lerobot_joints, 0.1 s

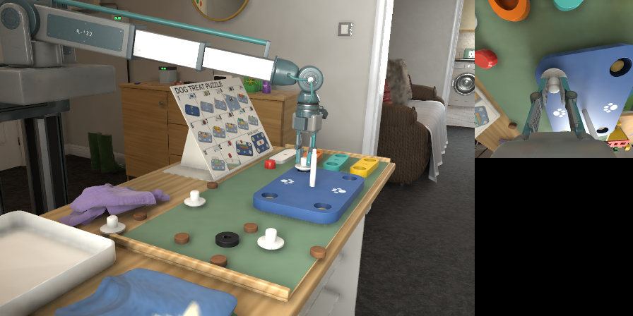R joints -20 80 172 172 0 -80 -60, 794 265 70, 0 0 -100, 98 -17 0, 20. Torso joints 712. Camera 1121 -847 389, -42 87 -27, 90 44 1
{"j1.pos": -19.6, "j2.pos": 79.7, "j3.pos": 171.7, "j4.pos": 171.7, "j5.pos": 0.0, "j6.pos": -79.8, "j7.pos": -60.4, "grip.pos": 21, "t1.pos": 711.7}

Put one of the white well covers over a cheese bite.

{"j1.pos": -19.6, "j2.pos": 79.0, "j3.pos": 172.7, "j4.pos": 172.7, "j5.pos": 0.0, "j6.pos": -79.1, "j7.pos": -60.3, "grip.pos": 15, "t1.pos": 711.8}
